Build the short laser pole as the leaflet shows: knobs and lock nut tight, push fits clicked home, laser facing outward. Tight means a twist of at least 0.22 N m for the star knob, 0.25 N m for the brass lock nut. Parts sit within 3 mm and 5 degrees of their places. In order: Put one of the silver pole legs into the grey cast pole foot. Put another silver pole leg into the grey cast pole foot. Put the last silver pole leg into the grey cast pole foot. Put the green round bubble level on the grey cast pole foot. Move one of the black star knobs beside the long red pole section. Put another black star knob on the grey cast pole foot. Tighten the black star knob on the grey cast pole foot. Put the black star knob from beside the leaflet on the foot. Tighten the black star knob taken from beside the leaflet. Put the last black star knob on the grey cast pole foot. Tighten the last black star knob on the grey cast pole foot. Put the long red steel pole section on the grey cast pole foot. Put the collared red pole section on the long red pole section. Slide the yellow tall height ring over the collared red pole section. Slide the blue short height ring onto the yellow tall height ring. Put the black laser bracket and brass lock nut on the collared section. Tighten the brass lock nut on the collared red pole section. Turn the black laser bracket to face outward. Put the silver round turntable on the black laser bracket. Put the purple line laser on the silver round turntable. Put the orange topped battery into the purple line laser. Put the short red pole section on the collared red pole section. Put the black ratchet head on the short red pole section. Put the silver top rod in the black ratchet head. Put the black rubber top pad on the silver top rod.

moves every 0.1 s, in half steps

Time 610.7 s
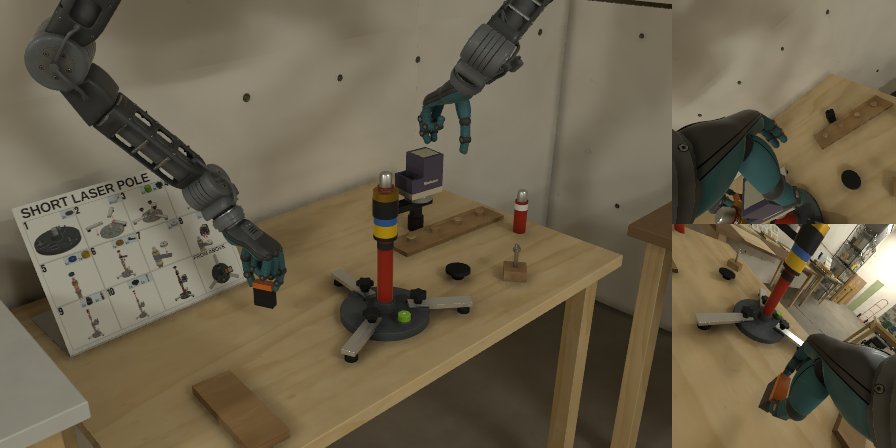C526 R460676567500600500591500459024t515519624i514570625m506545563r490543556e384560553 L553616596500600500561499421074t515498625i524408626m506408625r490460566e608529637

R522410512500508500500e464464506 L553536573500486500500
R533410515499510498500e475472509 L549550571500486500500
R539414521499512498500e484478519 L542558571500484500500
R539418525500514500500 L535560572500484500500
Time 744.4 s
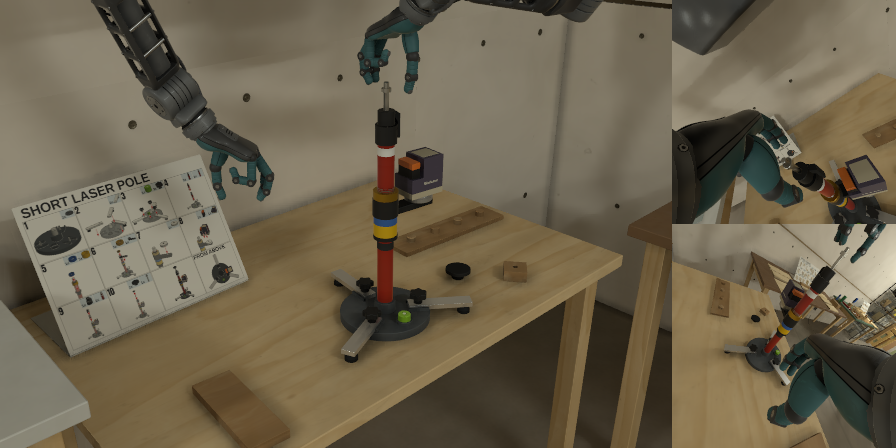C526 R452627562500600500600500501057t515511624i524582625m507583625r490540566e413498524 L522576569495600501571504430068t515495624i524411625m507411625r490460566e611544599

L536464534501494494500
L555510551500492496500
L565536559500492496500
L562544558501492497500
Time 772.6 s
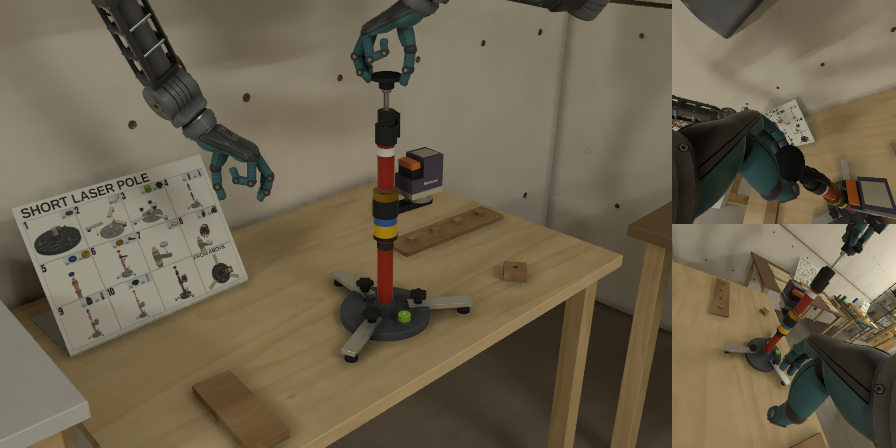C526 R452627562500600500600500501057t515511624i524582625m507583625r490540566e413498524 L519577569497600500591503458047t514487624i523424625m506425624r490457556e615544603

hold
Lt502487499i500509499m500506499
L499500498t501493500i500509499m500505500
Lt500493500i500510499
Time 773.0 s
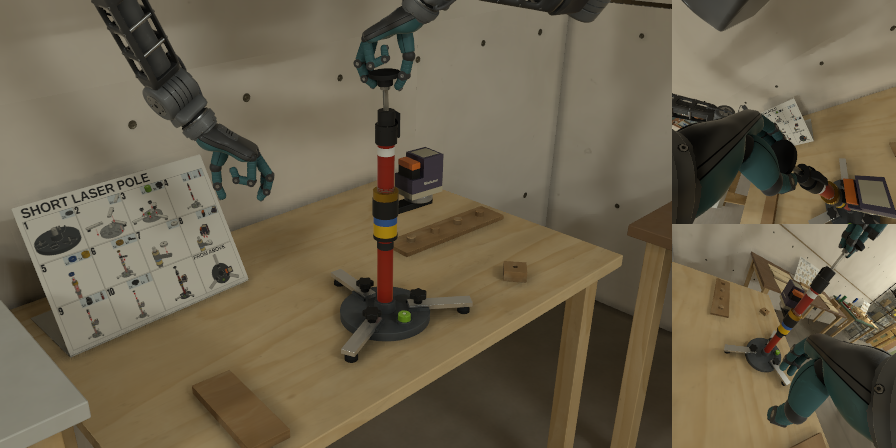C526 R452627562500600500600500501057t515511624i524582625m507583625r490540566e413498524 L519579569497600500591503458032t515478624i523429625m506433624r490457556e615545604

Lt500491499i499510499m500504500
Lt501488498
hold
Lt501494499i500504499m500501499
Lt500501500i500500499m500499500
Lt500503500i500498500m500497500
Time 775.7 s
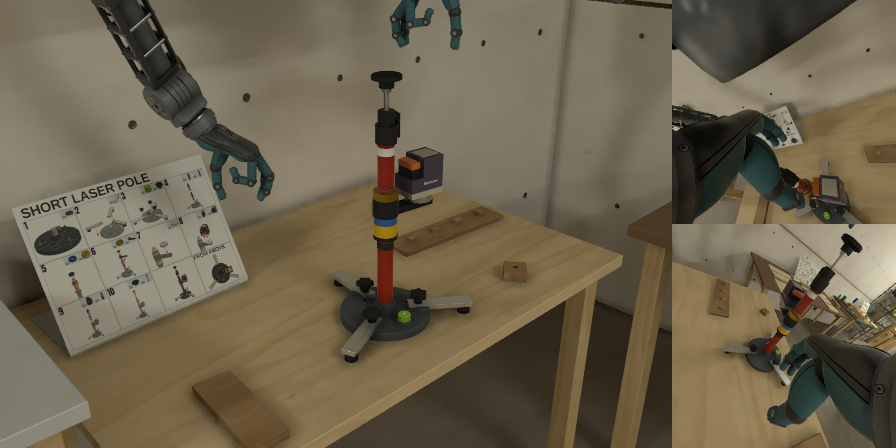C526 R452627562500600500600500501057t515511624i524582625m507583625r490540566e413498524 L541564581499600500591500459080t515501624i524406625m507406625r490459566e631539616

L552546527
L549556521
L545558519
L543558520
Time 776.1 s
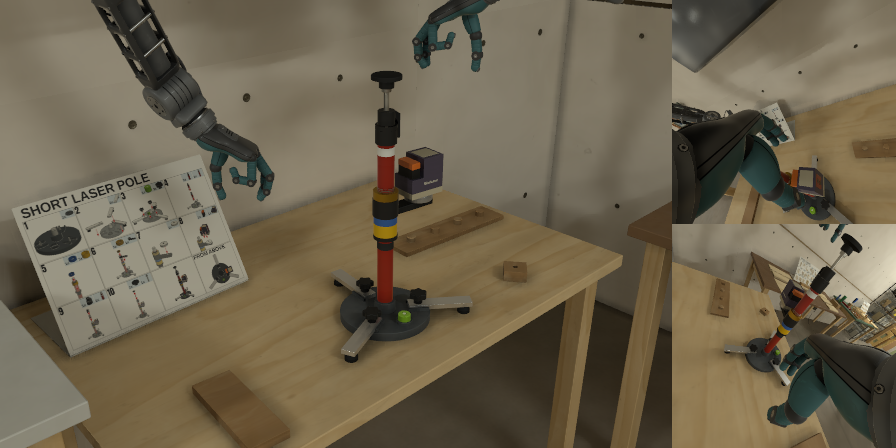C526 R452627562500600500600500501057t515511624i524582625m507583625r490540566e413498524 L551576586499600500591501459080t515501624i524406625m507406625r490459566e637541630

L546558521
L546558521
L544558522
L544558522
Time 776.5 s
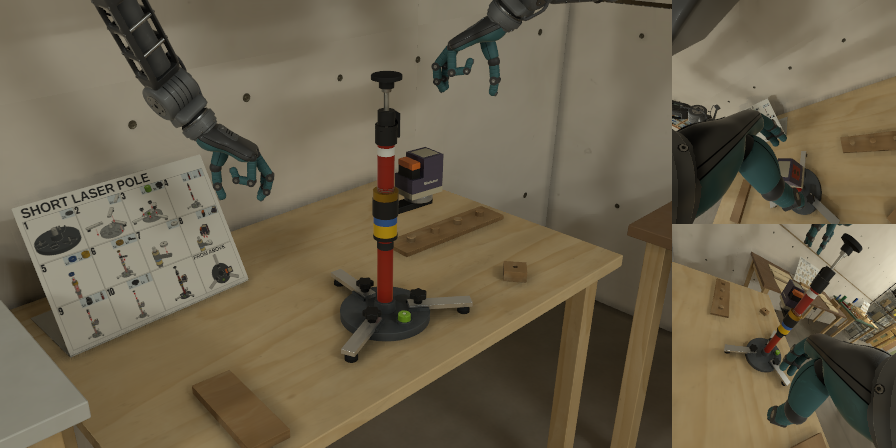C526 R452627562500600500600500501057t515511624i524582625m507583625r490540566e413498524 L561589591499600500591501459080t515501624i524406625m507406625r490459566e640542643

L548560520e510492546
L549560519
L547558523
L537546517
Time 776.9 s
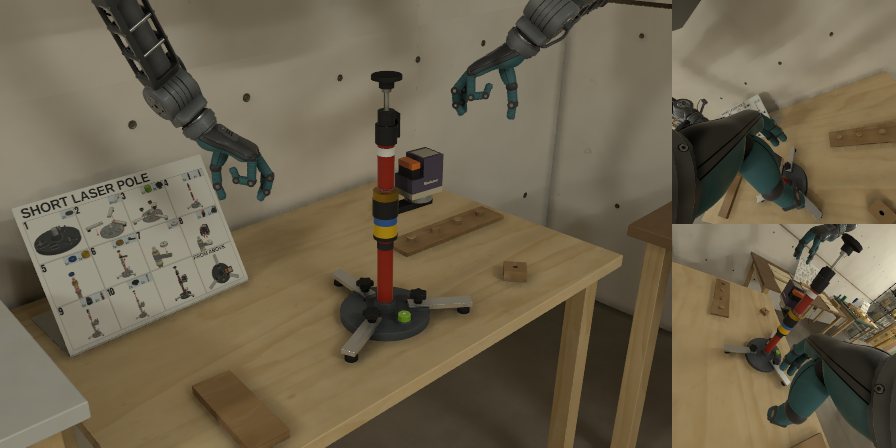C526 R452627562500600500600500501057t515511624i524582625m507583625r490540566e413498524 L571602596499600500591501459080t515501624i524406625m507406625r490459566e641541653

L526532512
L513518506
L504506502
hold
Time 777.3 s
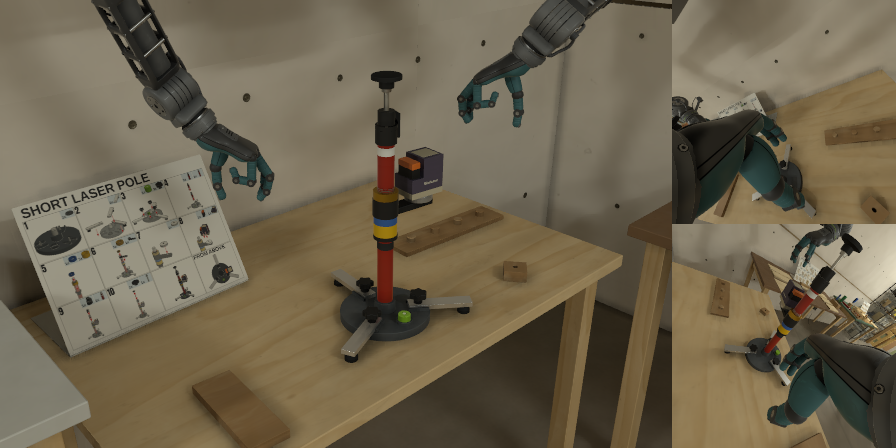C526 R452627562500600500600500501057t515511624i524582625m507583625r490540566e413498524 L574605597500600500591500459080t515501624i524406625m507406625r490459566e642541656

hold
hold
hold
hold
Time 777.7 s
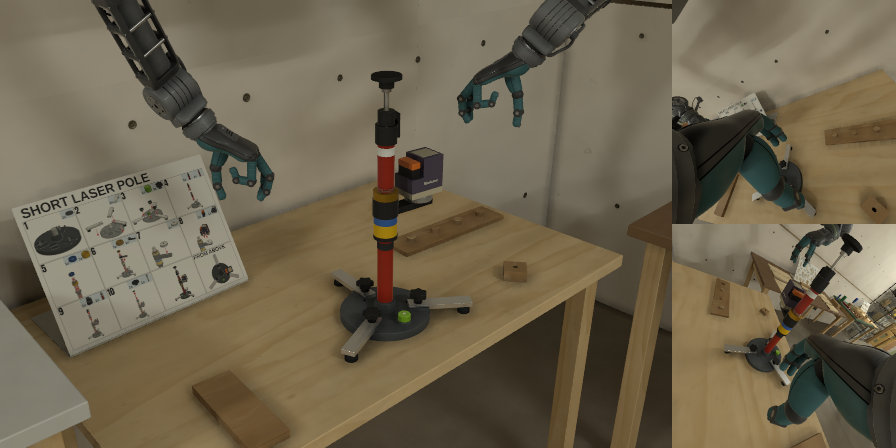C526 R452627562500600500600500501057t515511624i524582625m507583625r490540566e413498524 L574605597500600500591500459080t515501624i524406625m507406625r490459566e642541656

hold
hold
hold
hold
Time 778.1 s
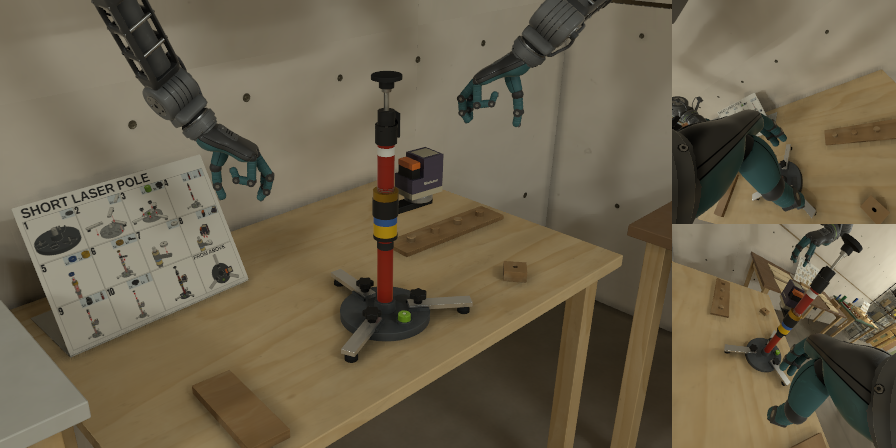C526 R452627562500600500600500501057t515511624i524582625m507583625r490540566e413498524 L574605597500600500591500459080t515501624i524406625m507406625r490459566e642541656

done
